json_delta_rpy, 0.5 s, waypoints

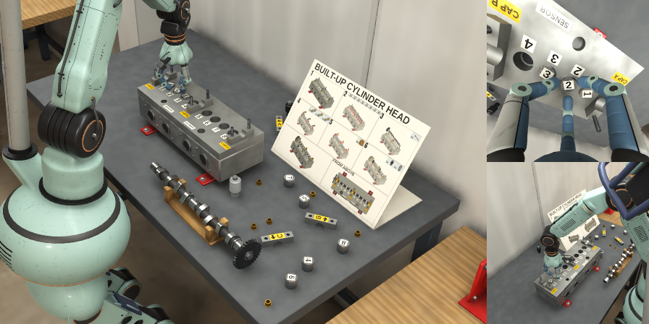R 394 200 970, 0 1 -100, 0 100 1, 32, tips 0 -23 146, 22 13 146, -21 12 147. Base. Camera -476 -1208 1988, 49 61 -62, 79 -62 1

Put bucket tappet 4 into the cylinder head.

{"arm": {"position": {"x": -1.0, "y": -3.0, "z": 25.3}, "grip": 0.29, "thumb": {"thumb_x": 0.0, "thumb_y": -7.9, "thumb_z": 0.0}, "index": {"index_x": 4.2, "index_y": 3.4, "index_z": 0.0}, "middle": {"middle_x": -5.9, "middle_y": 3.5, "middle_z": -0.1}}}
